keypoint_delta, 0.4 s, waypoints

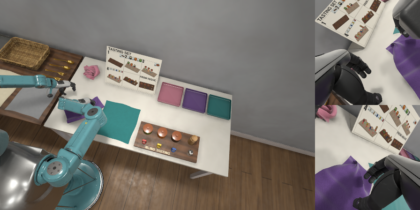R -395 1170 561, 1 100 1, 78 -1 63, 49, tips 15 15 125, 21 79 125, 4 79 126. L -531 1128 657, 0 100 0, -77 0 -63, 50, tips 15 -14 124, 21 -79 125, 4 -79 126. Base. Camera 2051, 9 89 46, 100 -10 0

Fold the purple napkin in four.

R480530470494500501507500498t501501500i500500500m500499500 L534511505486500516516499485t500500500m500500500 B500500500
